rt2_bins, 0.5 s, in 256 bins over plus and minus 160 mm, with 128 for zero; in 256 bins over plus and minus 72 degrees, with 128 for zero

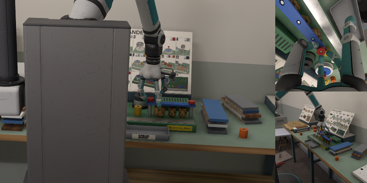R 479 -293 83, 0 0 -100, 11 99 0, 34, tips 0 -26 146, 95 -31 143, 14 19 146, -15 20 146, -94 -30 143. Base. Camera -1178 -19 646, 94 -12 -31, -11 -99 5

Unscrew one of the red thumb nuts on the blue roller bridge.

0 128 128 127 128 128 26 199 128 128 128 137 125 120 128 128 128 128 128 128 116 124 119 128 128 128
